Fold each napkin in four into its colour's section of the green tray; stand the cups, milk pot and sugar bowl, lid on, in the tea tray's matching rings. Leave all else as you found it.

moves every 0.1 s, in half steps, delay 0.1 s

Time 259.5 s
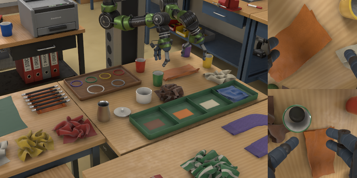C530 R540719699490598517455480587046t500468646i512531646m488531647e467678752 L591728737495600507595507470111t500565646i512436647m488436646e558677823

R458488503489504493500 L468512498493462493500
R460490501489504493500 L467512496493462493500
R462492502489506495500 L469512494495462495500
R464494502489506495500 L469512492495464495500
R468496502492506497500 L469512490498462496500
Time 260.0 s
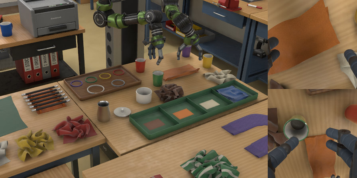C530 R532717699495599510457489590046t500468646i512531646m488531647e458677758 L585731736499600501600501496112t500565646i512436646m488436646e560677822

R470500502492506497500 L469514490498462498500
R472500501494504497500 L468514488500462500500
R472500503494504497500 L468516488500462500500
R474500503494506497500 L466516486500462500500
R476498503494506497500 L466518486500462500500
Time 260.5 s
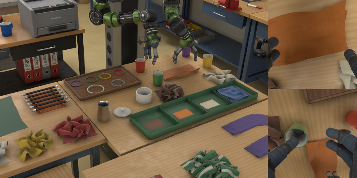C530 R526717699497600505460494592046t500468646i512531646m488531647e452676763 L579734734500600500598500522112t500565646i512436646m488436646e561678816

R478498503494506497500 L468516486500464502500
R480498502 L470516487500468502500
R484500502496504498500 L477512489500474502500
L481510492500482500500
R494500503498502498500 L489506495
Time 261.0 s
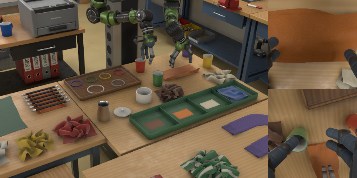C530 R522717699499600501463498593046t500468646i512531646m488531647e448675766 L573737731500600500590500544112t500565646i512436646m488436646e561678809

L494502499500494500500
R498498502
hold
hold
L500506502
L500512500
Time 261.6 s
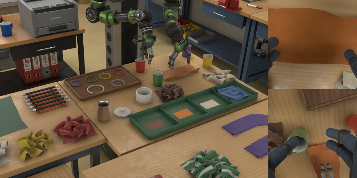C530 R521717699500600500464500593046t500468646i512531646m488531647e447674767 L572738730500600500587500549112t500565646i512436646m488436646e561678807

L498524500500498500500
L498532500500496500500
L498538500
L498538500500496500500
L498532502
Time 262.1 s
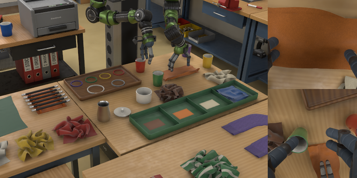C530 R521717699500600500464500593046t500468646i512531646m488531647e447674767 L571743730500600500587500550112t500565646i512436646m488436646e561678806

L498526502
hold
L498508502500498500500
hold
hold
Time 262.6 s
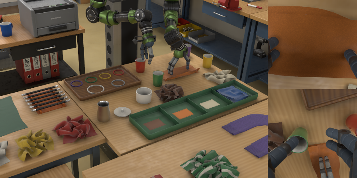C530 R521717699500600501464500593046t500468646i512531646m488531647e447674767 L571748730500600500586500551112t500565646i512436646m488436646e561678805

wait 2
L500502502
L500504502
L500506502
L500506502
L498506502
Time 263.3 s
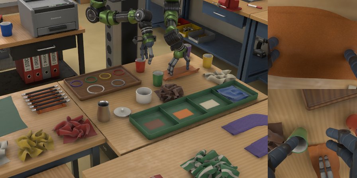C530 R521717699500600501464500593046t500468646i512531646m488531647e447674767 L571749730500600500586500552112t500565646i512436646m488436646e561678805

L498506502
hold
L500504502
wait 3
L498504502500502500500m500500501
L498504504500506500500
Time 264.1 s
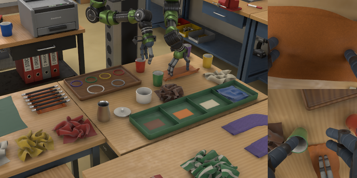C530 R521717699500600500464500593046t500468646i512531646m488531647e447674767 L571749730500600500586500552112t500565645i512436646m488436646e561678805

L497504508500512500500
L494504515500518498500
L492504519500526498500m500502500
L491504523500532500500
L489504527502536500500
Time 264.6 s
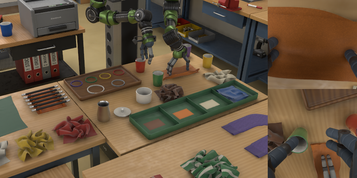C530 R521717699500600501464500593046t500468646i512531646m488531647e447674767 L570749731500600499590500543113t500566645i512436646m488435647e561678808

L487504530502538500500i500501501
L487506530500538500500m500502501
L486506532500540500500
L488506532500540500500t500499501
L487504530502540498500t500498501
